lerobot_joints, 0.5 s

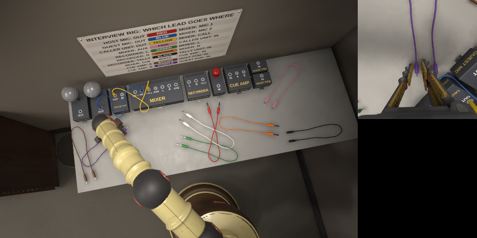R joints -51 44 20 68 -6 48 93, 503 540 22, 6 -5 -100, 62 79 0, 24. Torso joints 196. Base. Camera 327 219 1294, 21 3 -98, 11 -99 -1
{"j1.pos": -50.5, "j2.pos": 44.2, "j3.pos": 19.7, "j4.pos": 68.1, "j5.pos": -6.1, "j6.pos": 47.7, "j7.pos": 92.7, "grip.pos": 18, "t1.pos": 195.8, "forward.pos": 0.0, "left.pos": 0.0, "turn_left.pos": 0.0}

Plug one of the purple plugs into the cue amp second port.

{"j1.pos": -50.5, "j2.pos": 44.3, "j3.pos": 19.7, "j4.pos": 68.0, "j5.pos": -6.2, "j6.pos": 47.6, "j7.pos": 92.8, "grip.pos": 0, "t1.pos": 195.7, "forward.pos": 0.0, "left.pos": 0.1, "turn_left.pos": 0.0}
